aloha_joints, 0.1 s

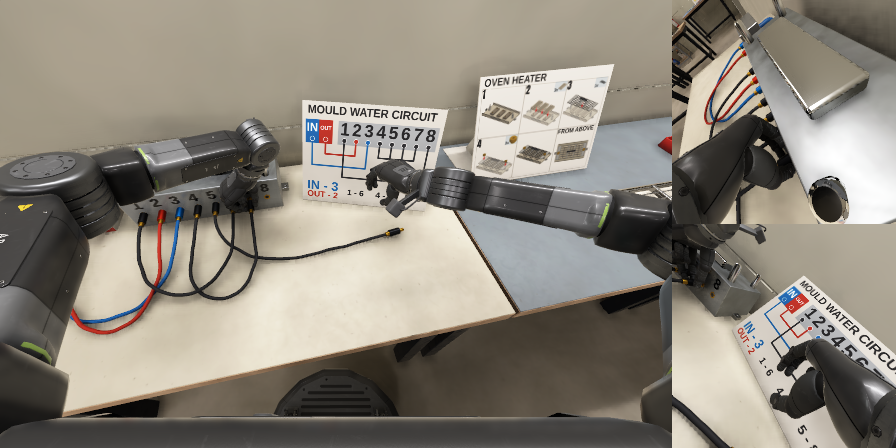R joints 76 47 -96 104 -151 33 -121, 542 -109 103, 29 17 -94, 80 49 34, 34, tips 14 23 125, 24 71 125, 6 72 125, -10 40 66, -21 39 60. L joints 81 27 -97 72 -113 97 -30, 547 234 56, 13 -15 -98, 19 -97 17, 13, tips 14 -31 125, 23 -60 126, 6 -59 125, -10 -43 56, -22 -42 51. Torso joints 364. Base. Head 0 52. Camera 69 -1 589, 61 0 -79, 0 -100 0
[1.418, 0.478, -1.700, 1.260, -1.966, 1.698, -0.516, 0.14, 0.014, -0.031, 0.125, 0.023, -0.060, 0.126, 0.006, -0.059, 0.125, -0.010, -0.043, 0.056, -0.022, -0.042, 0.051, 1.325, 0.818, -1.670, 1.822, -2.641, 0.574, -2.118, 0.35, 0.014, 0.023, 0.125, 0.024, 0.071, 0.125, 0.006, 0.072, 0.125, -0.010, 0.040, 0.066, -0.021, 0.039, 0.060, 0.364, 0.000, 0.000, 0.000, -0.001, 0.909]

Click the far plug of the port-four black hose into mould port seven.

[1.421, 0.479, -1.700, 1.258, -1.969, 1.696, -0.521, 0.00, 0.016, -0.050, 0.119, 0.022, -0.050, 0.122, 0.006, -0.052, 0.122, -0.010, -0.043, 0.056, -0.021, -0.041, 0.051, 1.325, 0.817, -1.670, 1.821, -2.641, 0.574, -2.118, 0.35, 0.015, 0.023, 0.125, 0.024, 0.072, 0.126, 0.006, 0.071, 0.126, -0.010, 0.040, 0.066, -0.021, 0.039, 0.060, 0.364, 0.000, 0.000, 0.000, 0.000, 0.908]
